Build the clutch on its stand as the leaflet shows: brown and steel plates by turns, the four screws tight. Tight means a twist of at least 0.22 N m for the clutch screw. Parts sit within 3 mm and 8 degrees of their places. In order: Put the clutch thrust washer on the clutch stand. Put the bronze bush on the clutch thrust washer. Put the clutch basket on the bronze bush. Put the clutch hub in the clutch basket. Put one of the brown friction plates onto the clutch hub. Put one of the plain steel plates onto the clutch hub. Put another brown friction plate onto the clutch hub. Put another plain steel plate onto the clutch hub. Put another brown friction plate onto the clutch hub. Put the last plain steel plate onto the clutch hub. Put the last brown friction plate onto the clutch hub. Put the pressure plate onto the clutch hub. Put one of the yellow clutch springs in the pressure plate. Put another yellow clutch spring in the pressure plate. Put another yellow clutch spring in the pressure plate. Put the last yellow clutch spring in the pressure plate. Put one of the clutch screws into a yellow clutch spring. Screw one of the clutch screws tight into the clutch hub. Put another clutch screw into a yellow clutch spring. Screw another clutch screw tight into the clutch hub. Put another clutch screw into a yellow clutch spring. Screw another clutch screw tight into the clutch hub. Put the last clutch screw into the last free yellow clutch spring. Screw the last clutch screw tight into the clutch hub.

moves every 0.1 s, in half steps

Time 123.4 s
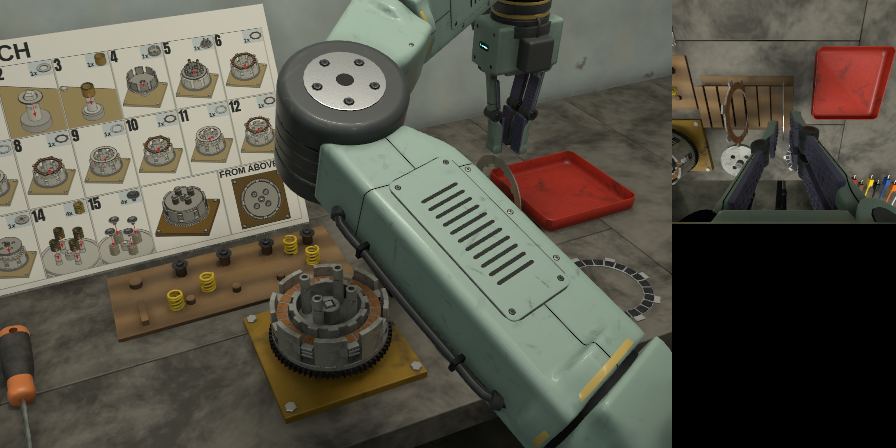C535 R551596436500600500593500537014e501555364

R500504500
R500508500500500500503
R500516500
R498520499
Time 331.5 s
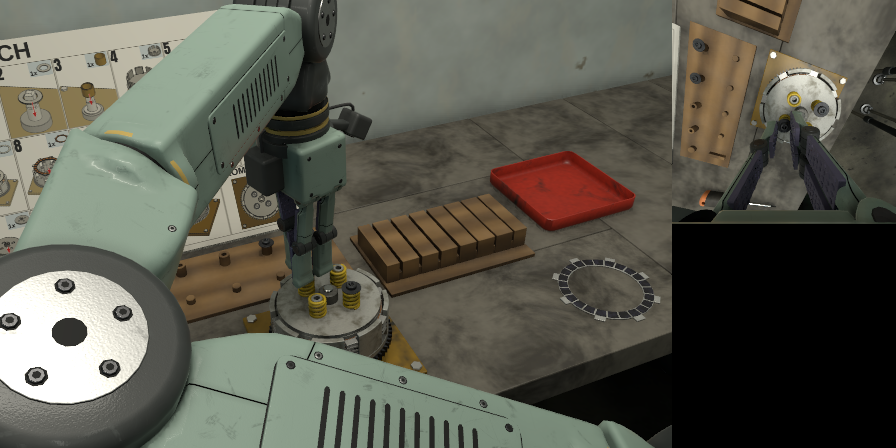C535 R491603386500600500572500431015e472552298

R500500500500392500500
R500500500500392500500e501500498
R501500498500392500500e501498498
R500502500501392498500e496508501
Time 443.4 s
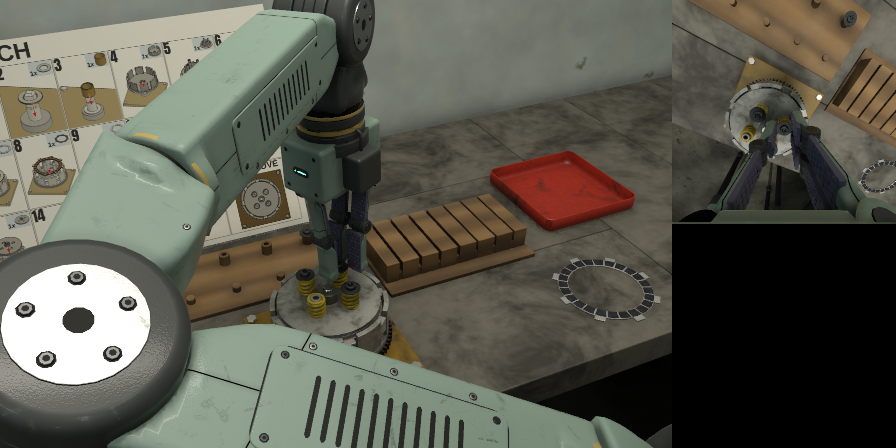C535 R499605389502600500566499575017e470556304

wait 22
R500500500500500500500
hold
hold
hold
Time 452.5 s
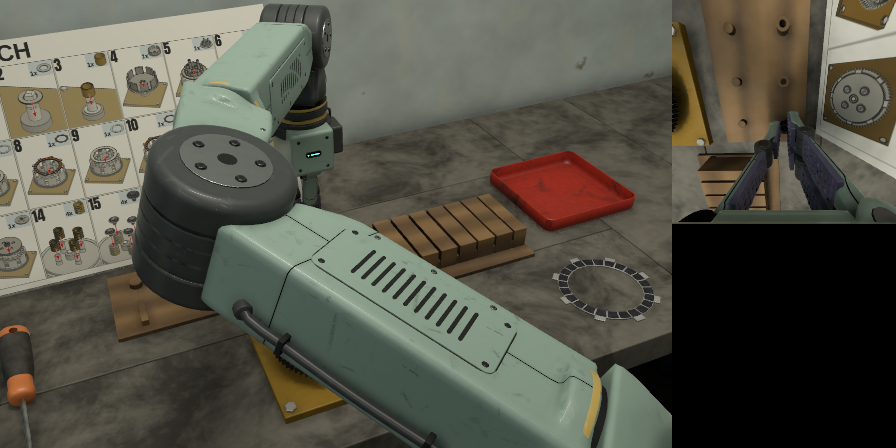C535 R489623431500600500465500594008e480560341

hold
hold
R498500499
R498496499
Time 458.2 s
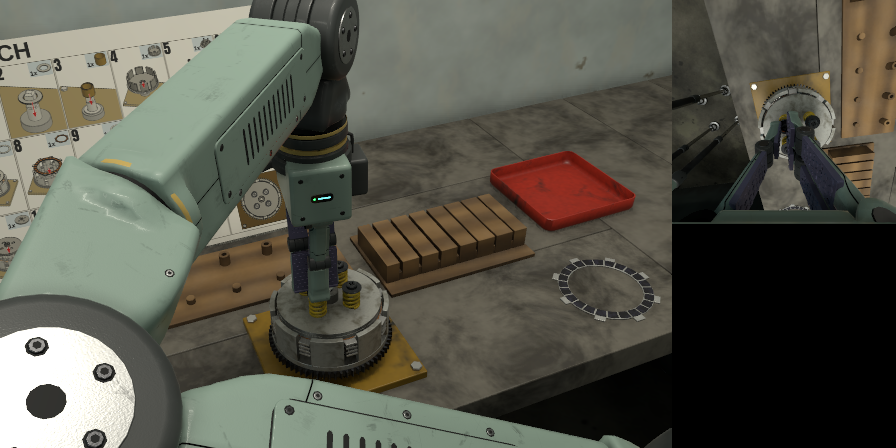C535 R494603377499600500483499599007e472554290

R500504500499596497500
R500504500501606498500
R499504502500608500500e494520506
R499504502500610500500e496510505
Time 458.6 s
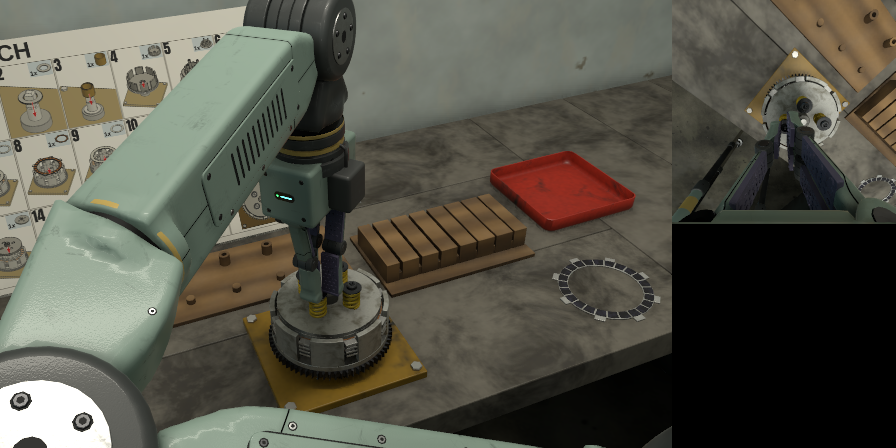C535 R494603377500600500555500584007e469561292

R501504503500608500500e502496501
R501504503500610500500e499502502
R501502503500608500500e503496499
R499502502500608500500
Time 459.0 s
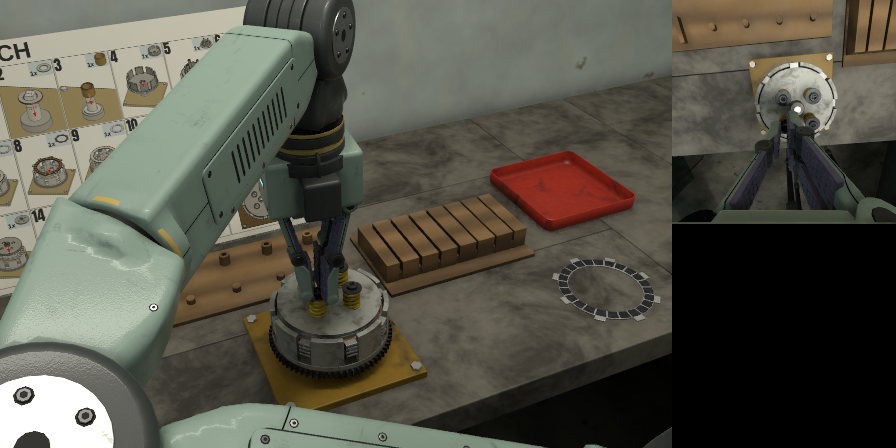C535 R494603377500600500598500519007e469560292

R501502503502608501500e498504499
R501502503502610501500e498500499
R502502501500610500500e501496498
R501502503500608500500e500502500
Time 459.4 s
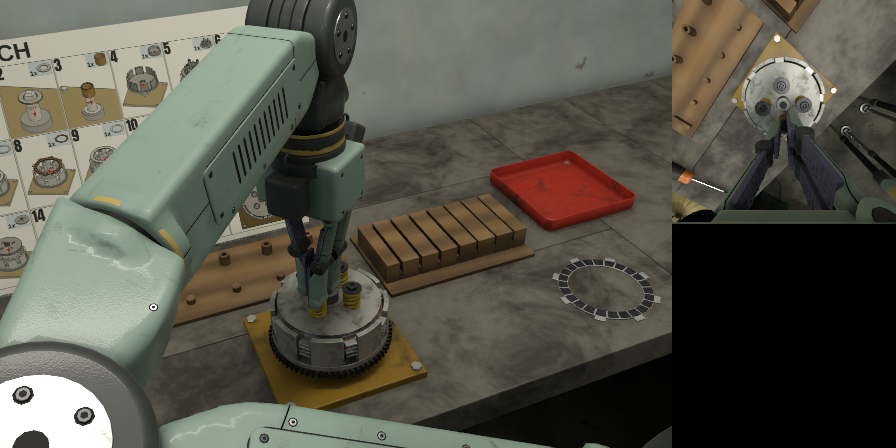C535 R494603377500600500582500442007e469561293

R501502503501606498500e501498498
R502502501501610498500e500500500
R502502501500608500500e497510501
R502502501500606500500e500504500
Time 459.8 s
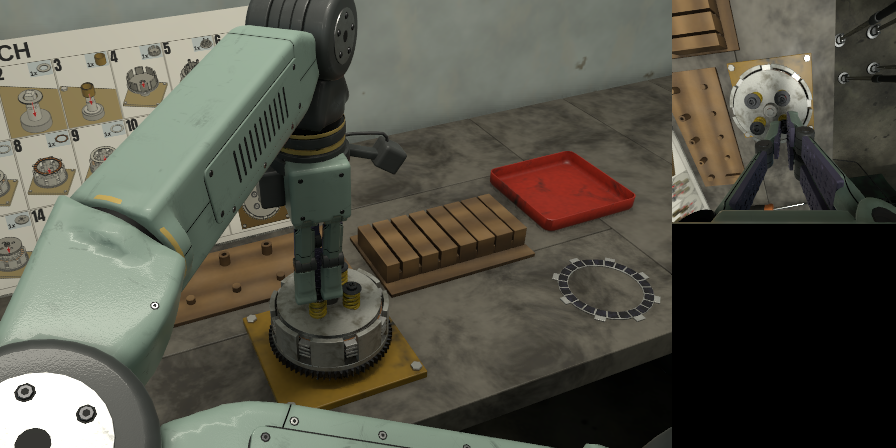C535 R494603377500600500516500401007e469561293

R502502501501606498500e498502499
R502502501501610498500e499496497
R502502501500608500500e500502500
R502502501500608500500e501498496
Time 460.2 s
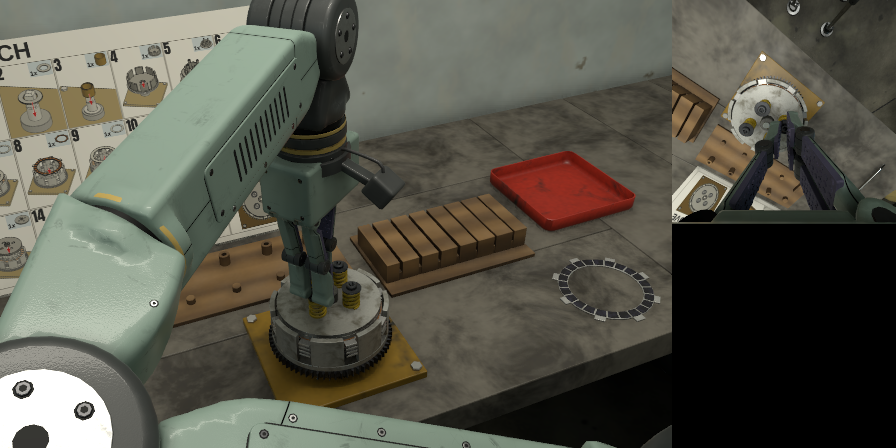C535 R495603377500600500440500420007e469561293

R500502500501608498500
R500502500501606498500e499502497
R503502499500602500500e501500498
R502502501500586500500
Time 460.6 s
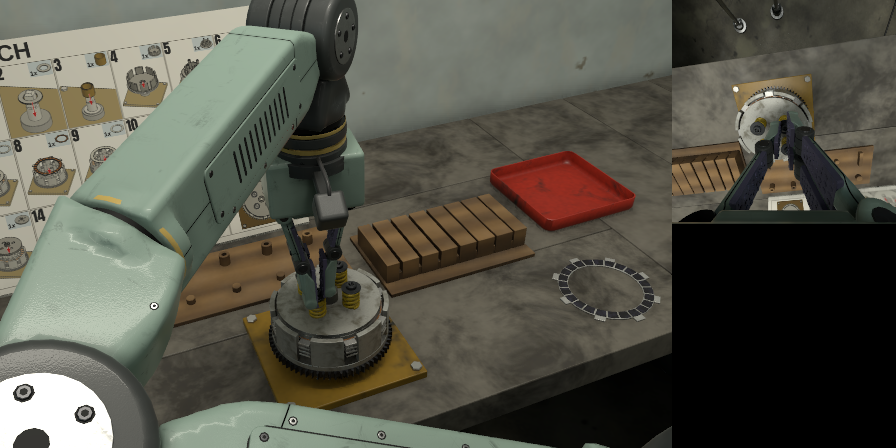C535 R494603377500600500401500485007e469561293

R500502500501568498500
R500502500501538498500
hold
hold
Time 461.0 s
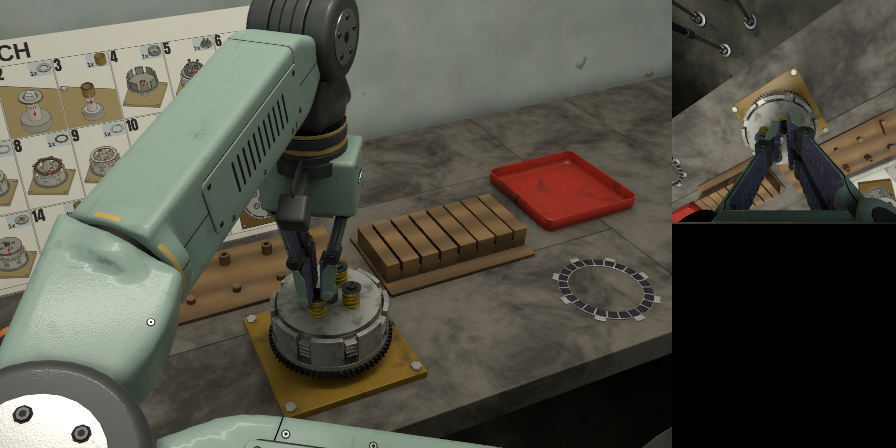C535 R494603377500600500401500517007e468565294

R501500503500500500514
R501498503500500500509
R500494500
R498492499501496498500
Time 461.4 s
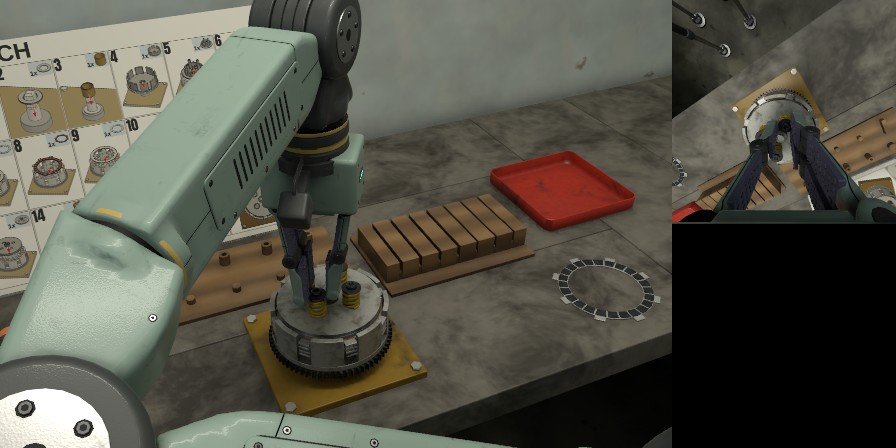C535 R495603377500600500401500517016e468564294

R498494499501474498500
R500498500500450500500
R500500500500422500500e511462487
R500500500500402500500
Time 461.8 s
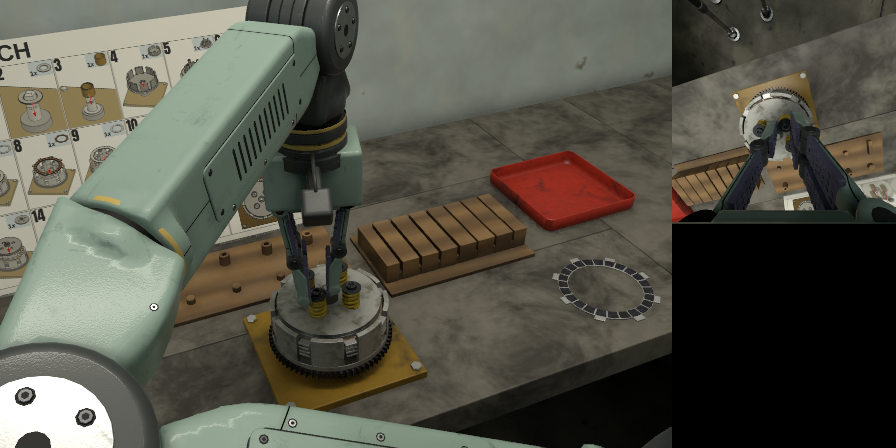C535 R495602377500600500402500482016e469560293

R500498500500394500500
R499500502500394500500
R498500499500392500500e508480494
R498500499500392500500e506488496
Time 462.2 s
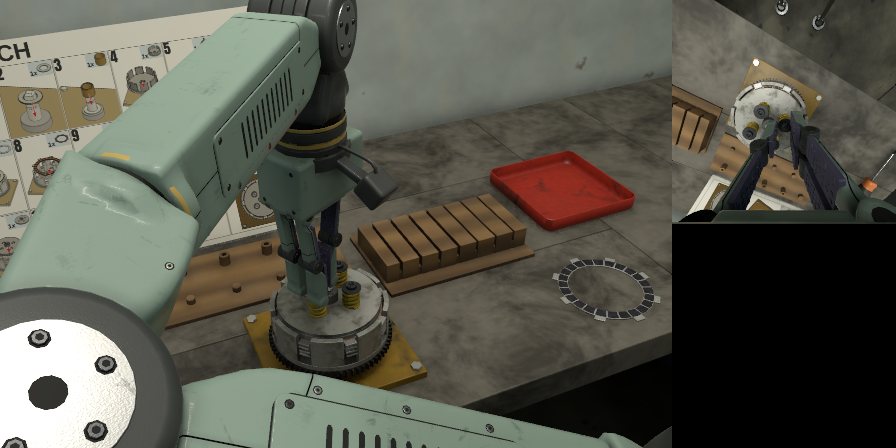C535 R495602377500600500444500417016e472552291

R500500500500394500500e501500498
R500500500500392500500e504494499
R499500502500392500500e500502500
R497498501500394500500e500500500
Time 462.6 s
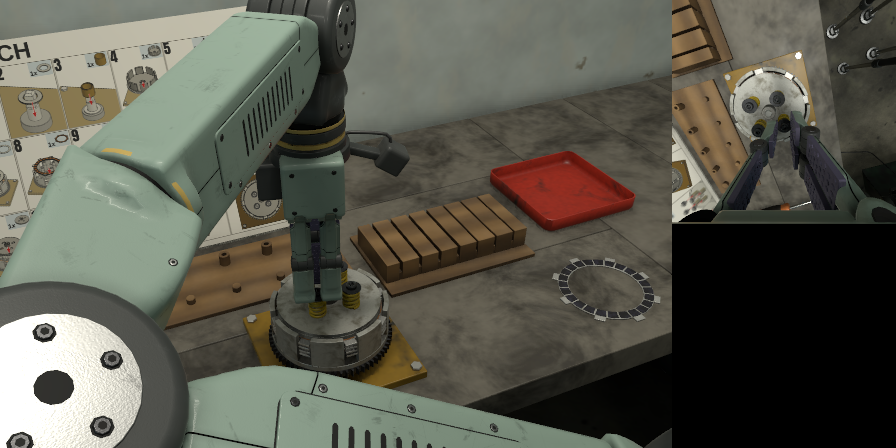C535 R494602377500600500520500402016e473551290

R500500500500394500500e497504501
R500500500500394500500e501498498
R500500500500392500500e501500498
R498500499500392500500e498506499
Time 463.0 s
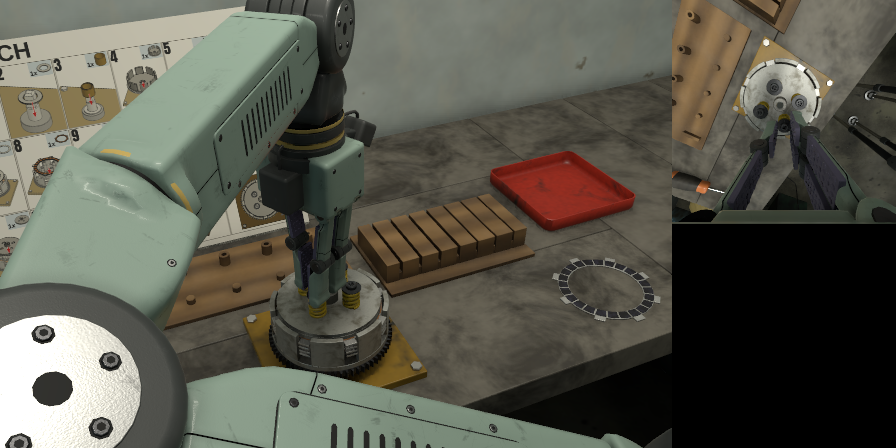C535 R494602378500600500584500446016e473551290

R501500498500394500500e498502499
R501500498500392500500e500500500
R500500500500392500500e503494499
R500500500500394500500e500498500
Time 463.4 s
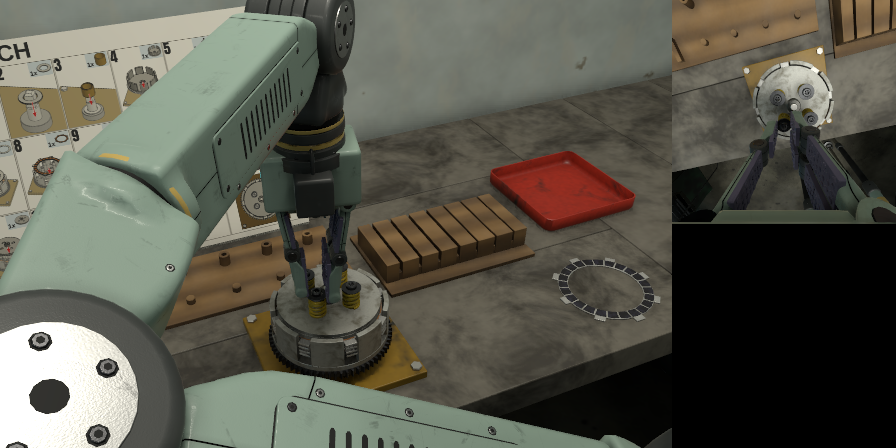C535 R494602377500600500597500523016e472552290

R500500500500394500500e503496499
R501500498500394500500e497506501
R501500498500392500500e503496499
R500500500500392500500e500500500
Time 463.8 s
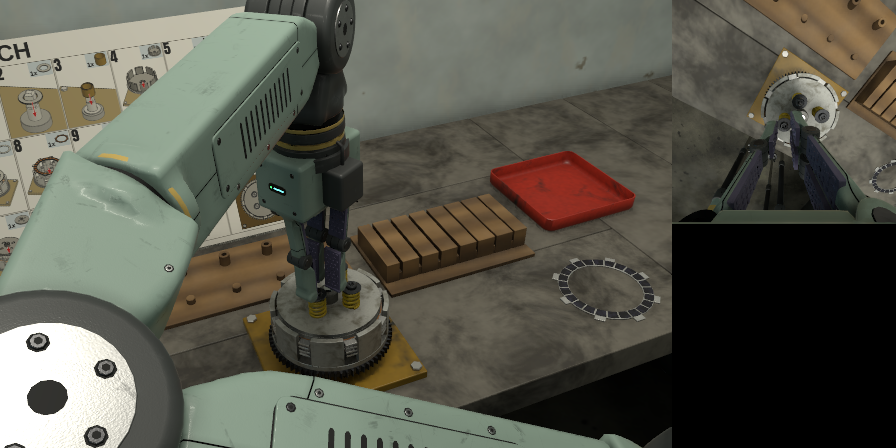C535 R494602377500600500552500586016e473551290

R500500500500392500500e499502502
R502500501500394500500e497506503
R502500501500414500500
R500500500500436500500e500500500
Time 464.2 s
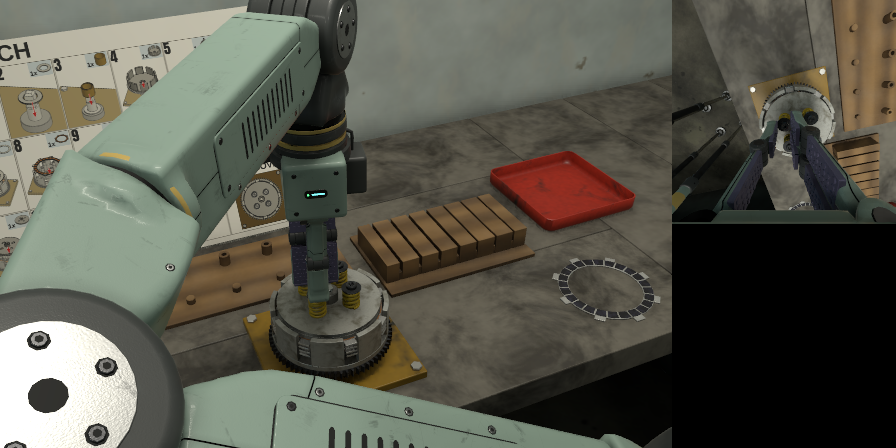C535 R494602377500600500481500598016e473551290

R500502500500464500500e492518504
R500506500
R500508500e494516504
R500506500500500500484
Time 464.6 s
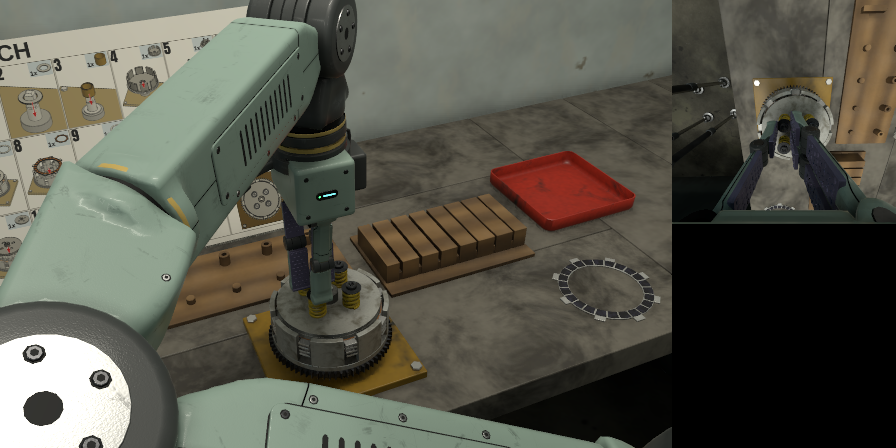C535 R494603377500600500465500594016e471554290

R499504502
R499504502
hold
hold
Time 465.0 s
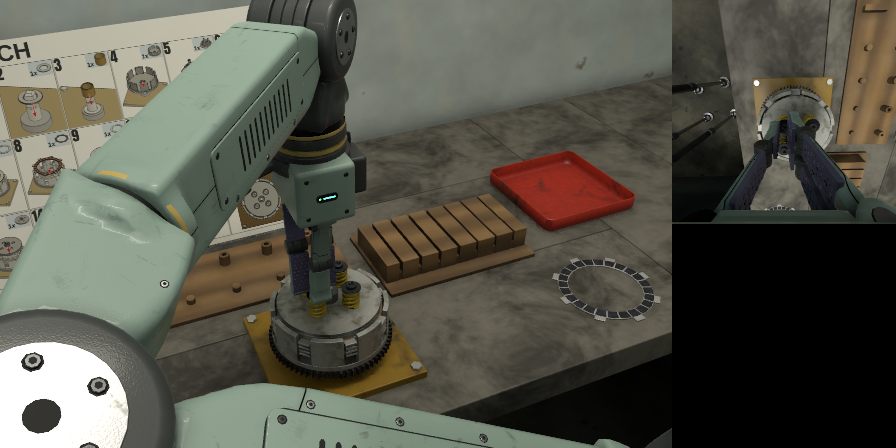C535 R494603377500600500465500594008e471555291

hold
hold
hold
R499502502500526500500
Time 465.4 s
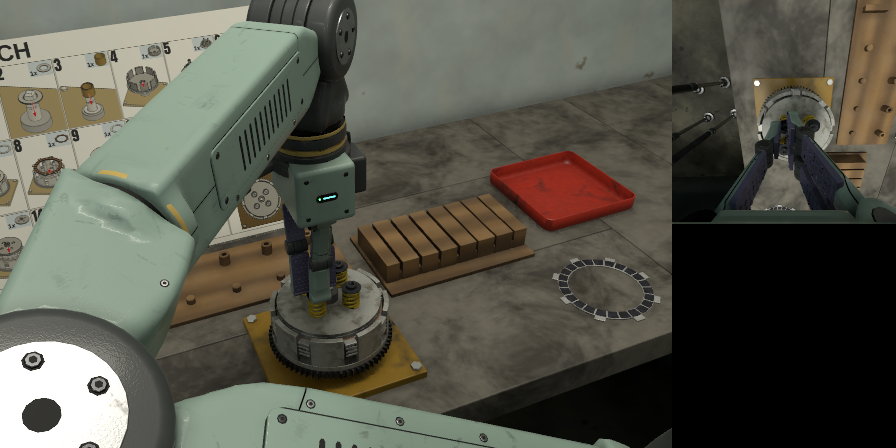C535 R494603377500600500465500594007e471555291

R499504502500554500500
R499504502501578498500
R499504502501598498500
R499504502500608500500e494516504
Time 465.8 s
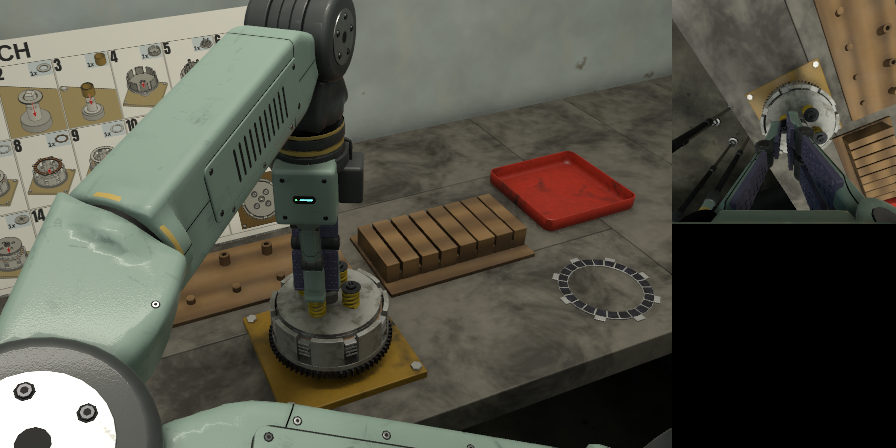C535 R494603377500600500517500599006e469561292

R501504503500610500500e499502502
R499504502500610500500e503496499
R499504502500610500500
R499502502500610500500e499500502
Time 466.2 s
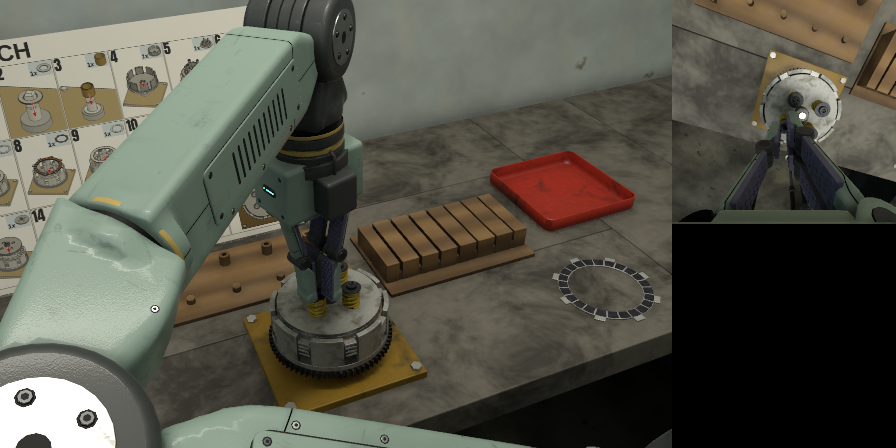C535 R494603377500600500583500556006e469561292

R501502503500608500500e499500502
R502504501500608500500e501494498
R502502501500610500500e499504502
R502502501500610500500e502494501
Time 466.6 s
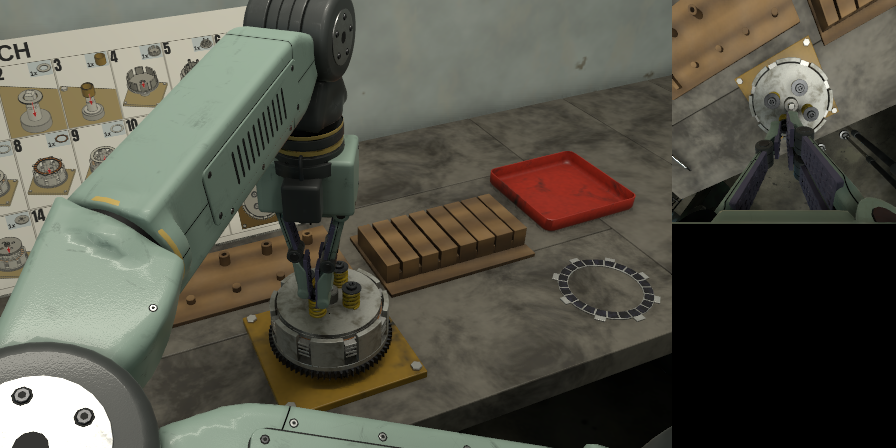C535 R494603377500600500598500479006e469561292

R501502503500606500500e499504504
R501504503500606500500e499502504
R502504501500608500500e499504502
R502504501500608500500e501498498
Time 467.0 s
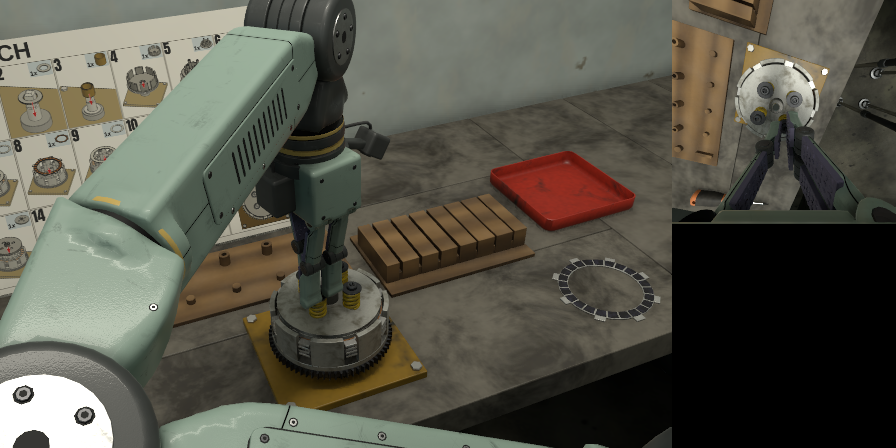C535 R494603377500600500553500415006e469561293

R502504501500606500500e500500500
R502502501500606500500e501498498
R502502501500608500500e500502500
R502502501500606500500e497510501
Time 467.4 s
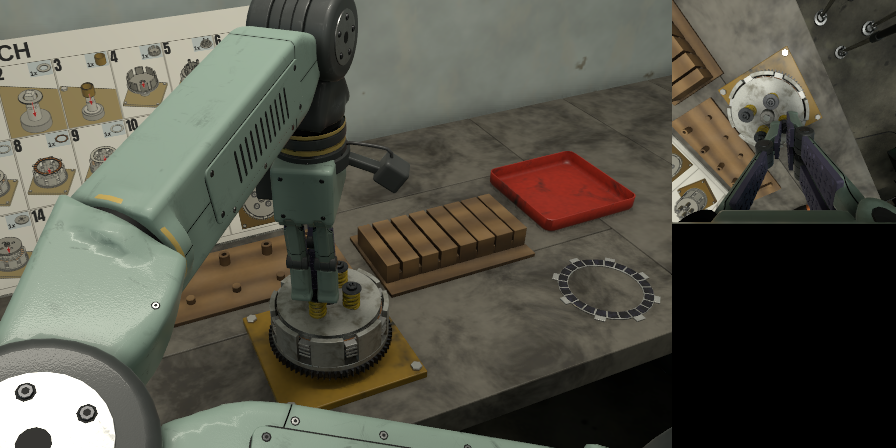C535 R494604377500600500476500403006e469561293

R502502501500606500500e498502499
R503502499501610498500e498502499
R503502499501606498500e501498496
R500502500500608500500
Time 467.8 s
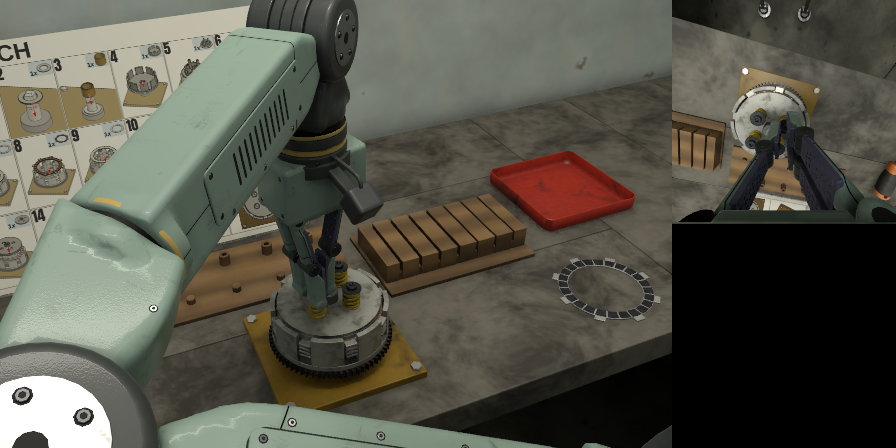C535 R494604377500600500414500449006e469561292

R500502500500604500500e493528508
R500502500500588500500
R502502501501566498500
R502502501501538498500
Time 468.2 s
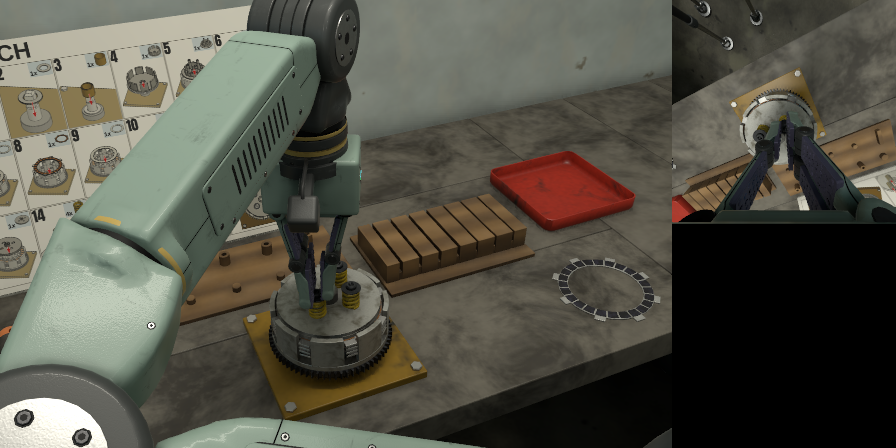C535 R494604377500600500401500511006e468566294

hold
hold
hold
R500500500500500500515
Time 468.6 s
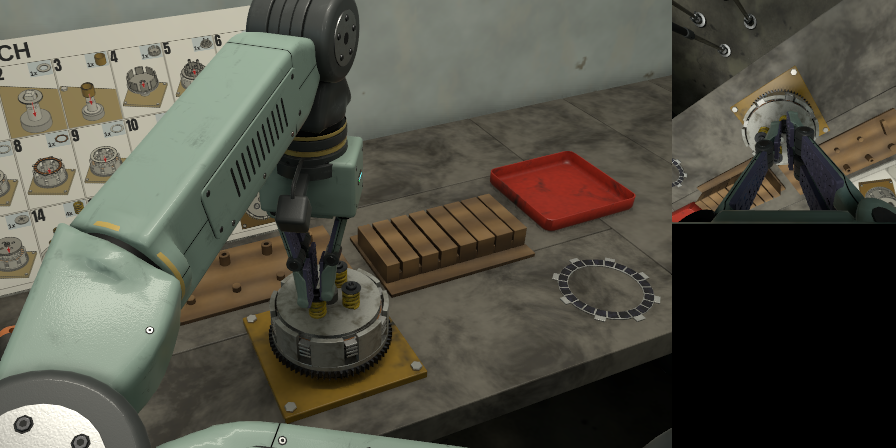C535 R494604377500600500401500517006e467567295

R500498500500500500510
R500494500
R498492499500494500500
R498494499500474500500
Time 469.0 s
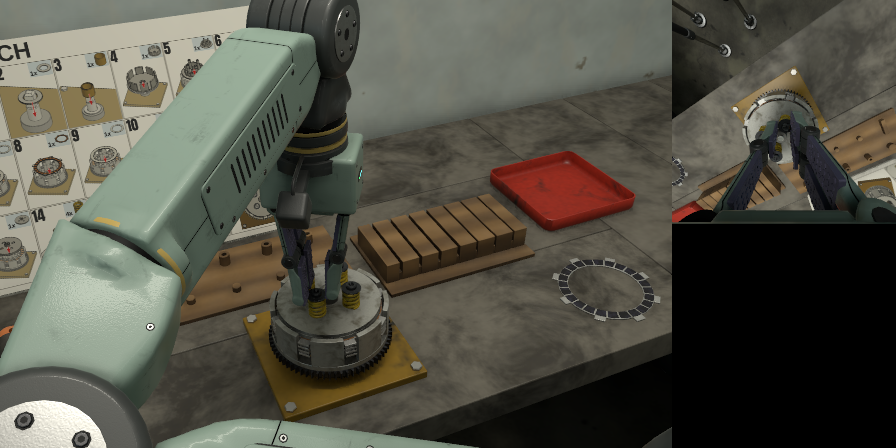C535 R494603377500600500401500516016e468566295

R498498499500450500500
R500500500500422500500
R502500501500402500500
R500500500500394500500e514454484
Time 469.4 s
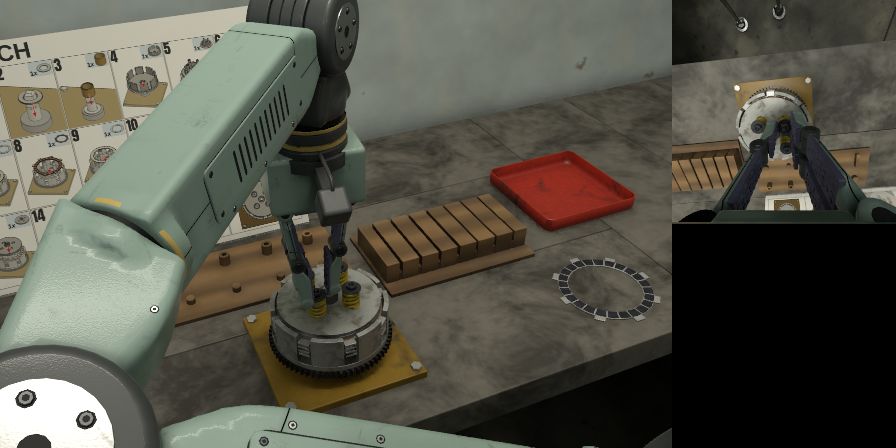C535 R495602377500600499407500463016e469561293

R499498502502394501500
R497498501502390501500
R498500499501394498500e511474491
R498500499501392498500e506486496
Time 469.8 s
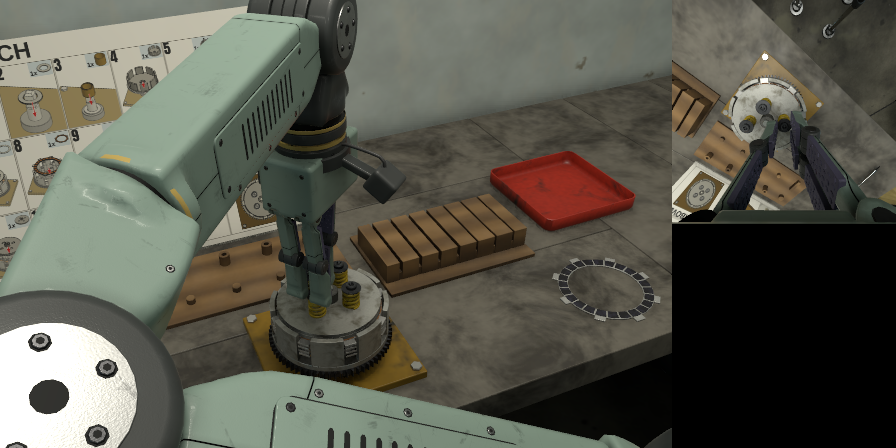C535 R494602377500600500461500408016e472552290

R500500500500394500500e497506501
R500500500500392500500e502498501
R499500502500392500500e499504502
R500498500500392500500e503494499
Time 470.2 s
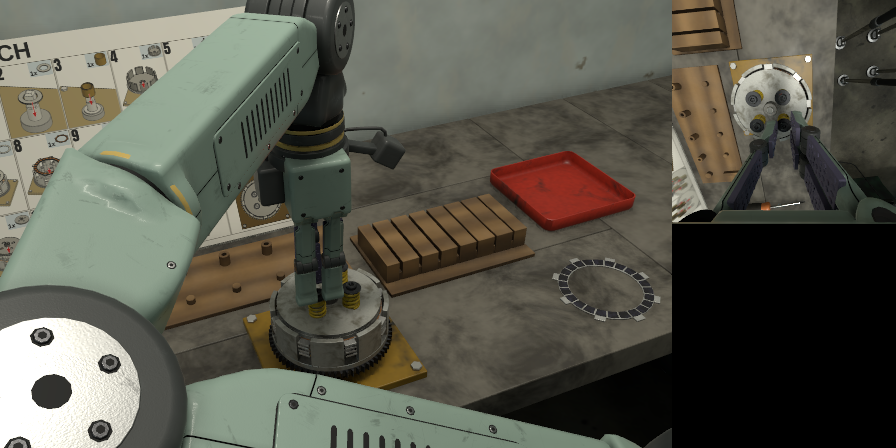C535 R494602377500600500538500408016e472552290

R500500500500392500500e500502500
R500500500500392500500e500500500
R500500500500394500500e497504501
R500500500500392500500e501496498
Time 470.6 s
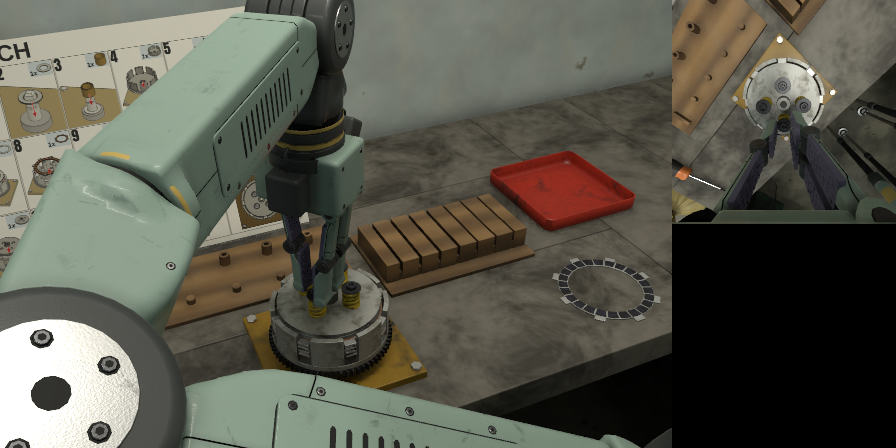C535 R494602377500600500593500464016e472552290

R500502500500392500500e501500498
R500500500500394500500e497506501
R500500500500392500500e498502499
R501500498500392500500e500498500
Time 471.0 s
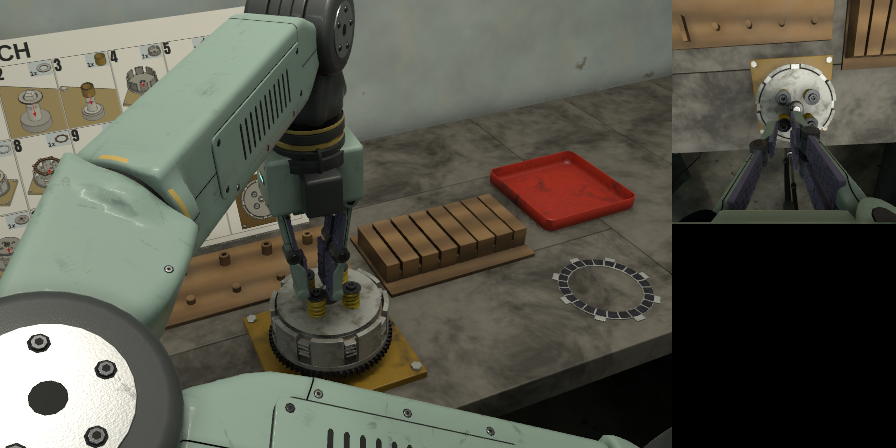C535 R494602378500600500591500541016e472552290

R501500498500392500500e503496499
R500500500500392500500e497506501
R500500500500392500500e502496501
R502500501500392500500e500502500
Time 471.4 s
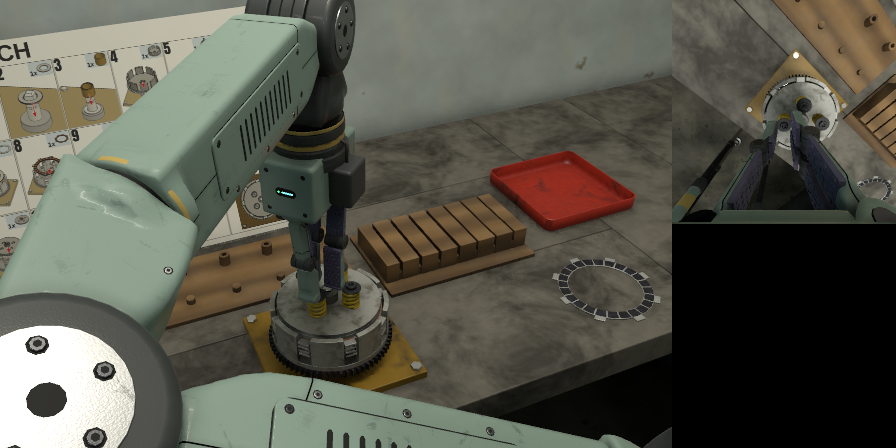C535 R494602377500600500534500594016e472552290

R503500499500394500500e504494499
R500500500500412500500e500500500
R500500500500434500500e495508503
R500502500500464500500
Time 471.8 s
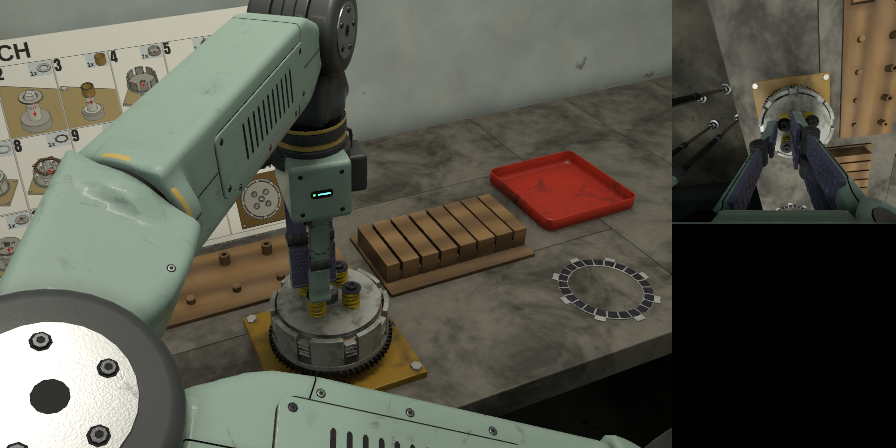C535 R494602377500600500470500596016e472552290

R500506500500488500500
hold
R500504500500500500484
R500504500
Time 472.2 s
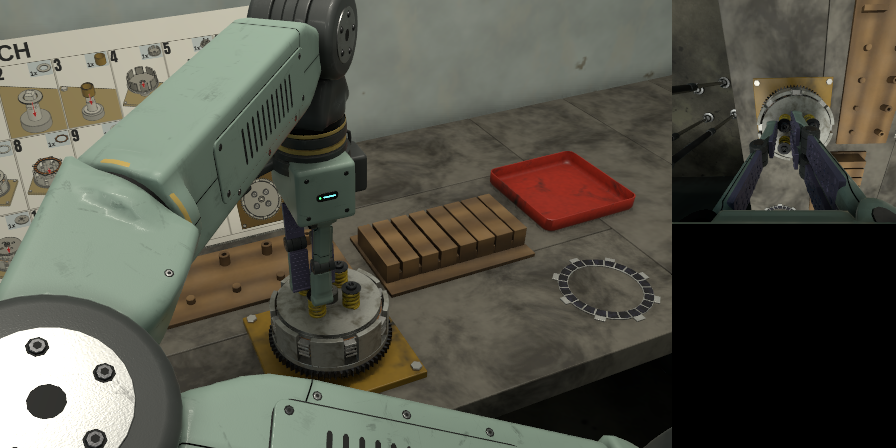C535 R494603377500600500465500594015e472552290

R500504500
R500504500
hold
hold
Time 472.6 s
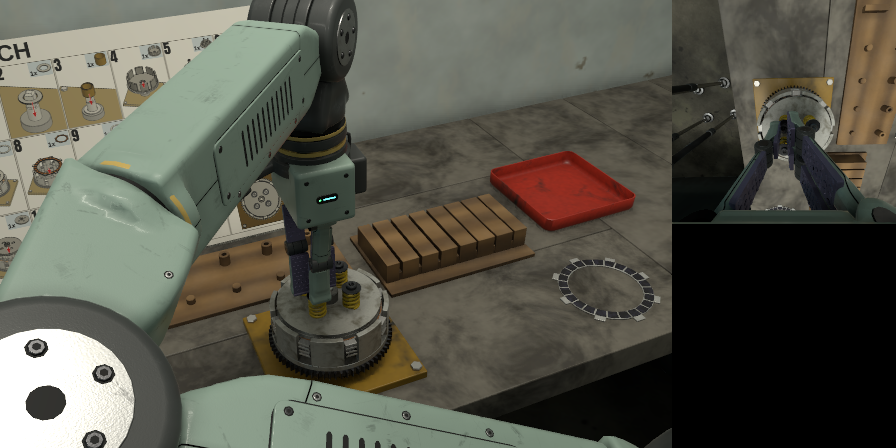C535 R494604377500600500465500594007e472553290

hold
hold
R500502500500524500500
R499502502500552500500
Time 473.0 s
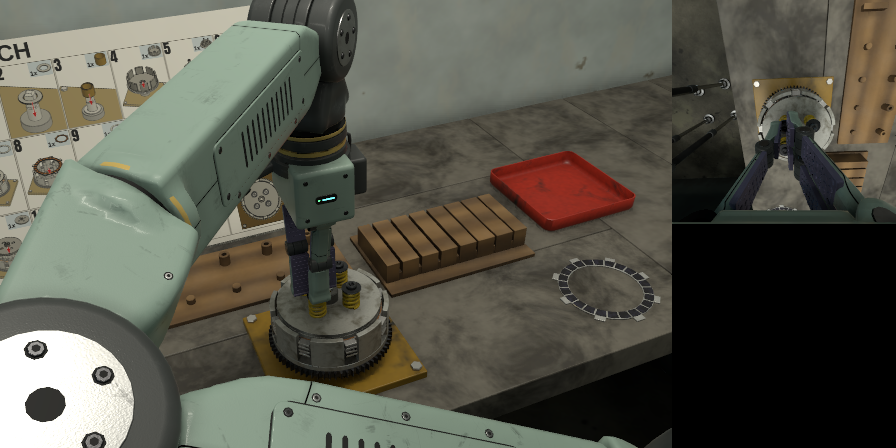C535 R494604377500600500471500596006e472553290

R499502502500580500500
R499504502500598500500e483548513
R500504500501608498500e489532509
R500504500501608498500e497514503
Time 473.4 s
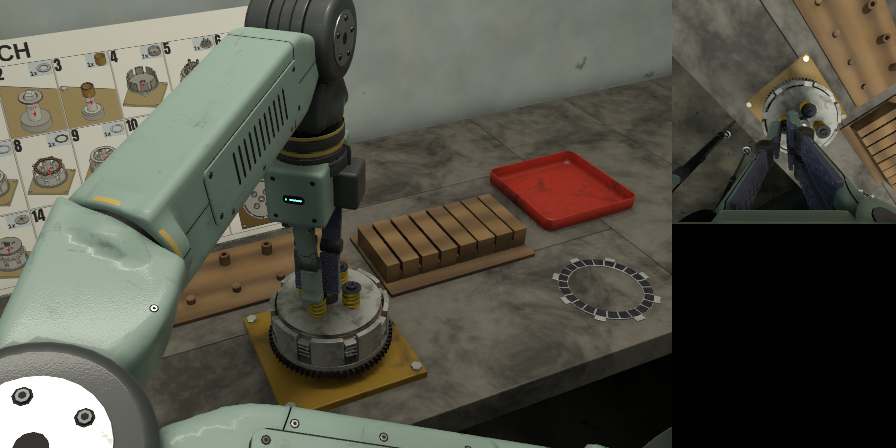C535 R494604377500600500537500593006e469560292

R502504501500608500500e497510503
R502502501500608500500e499504504
R501502503498610499500e499502504
R501502503500608500500e502498501
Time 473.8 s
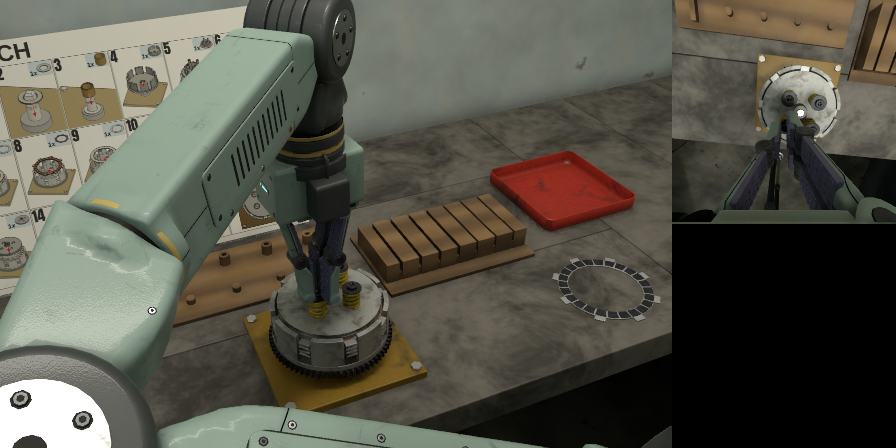C535 R494604377500600500593500538006e469561292

R502502501500608500500e500502500
R502502501500608500500e501496498
R502502501500608500500
R502502501500608500500e500500500
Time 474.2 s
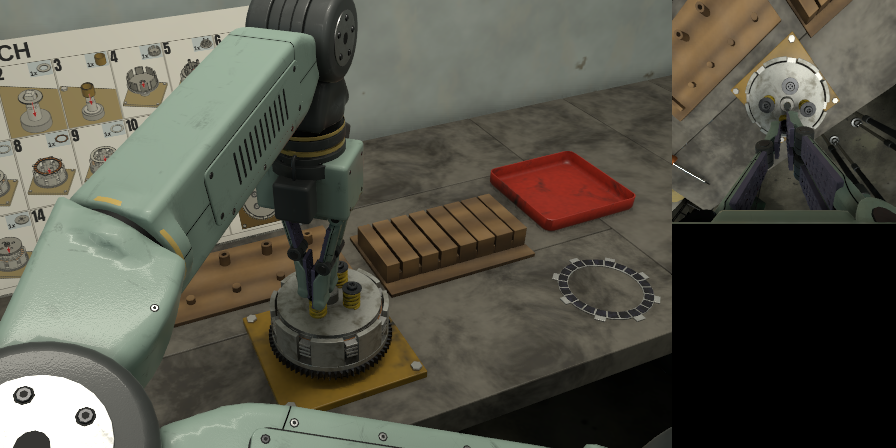C535 R494604377500600500591501460006e469562293

R502502501498606499500e499502502
R502502501498606499500e503494499
R500502500501610498500e499502502
R500502500501608498500e501496496
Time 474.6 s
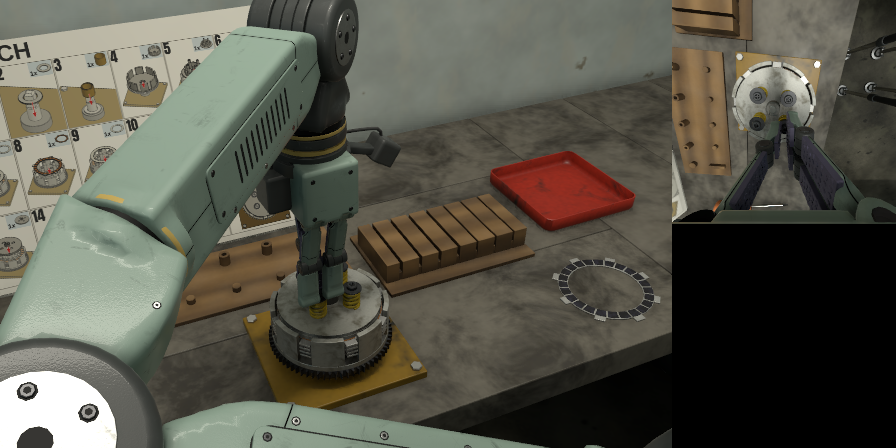C535 R494604377500600500536500407006e469561293

R500502500500608500500e497504501
R502502501500608500500e499502502
R502502501500606500500e499502502
R502502501500608500500e501498498
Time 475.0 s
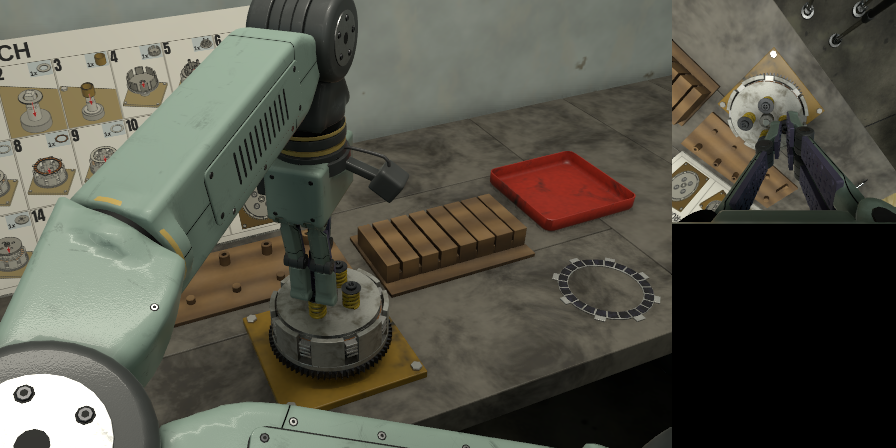C535 R495604377500600500458500409006e469561293

R500502500500608500500e501502498
R500502500500606500500e501498496
R500502500501606498500e499500497
R500502500500602500500
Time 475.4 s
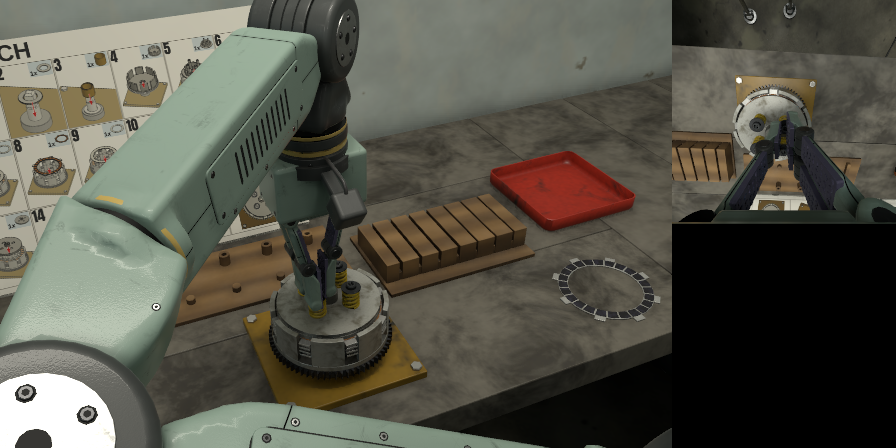C535 R494604377500600500405500468006e469561292

R500502500500586500500
R500502500500564500500
R500502500501538498500
hold
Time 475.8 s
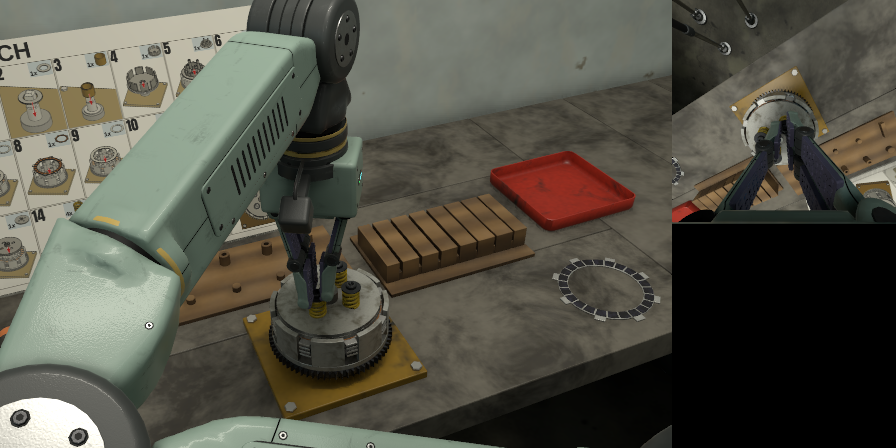C535 R494604377500600500401500516006e468566294

hold
R499502502
R499502502500498500514
R499500502500498500510
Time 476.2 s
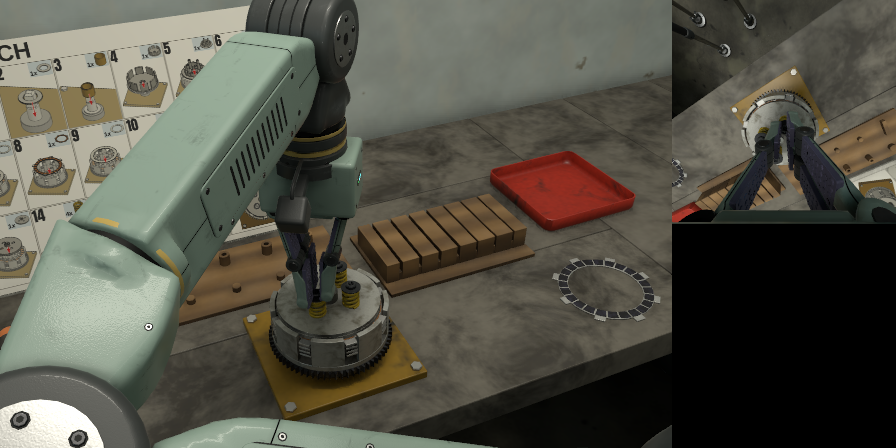C535 R494604377500600500401500517009e467566294

R500498500
R497494501
R498490499500496500500
R500494500500476500500
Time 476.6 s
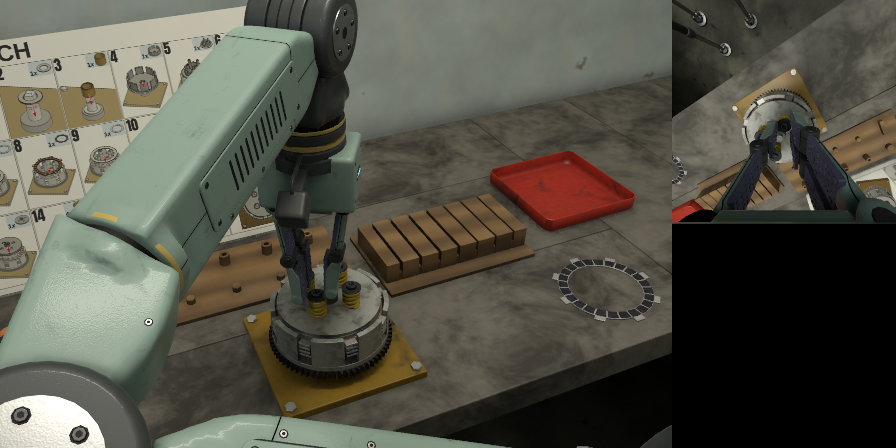C535 R494602377500600500401500514016e468565294

R500498500500450500500
R500500500500422500500e510464489
R500500500500402500500
R499500502500392500500
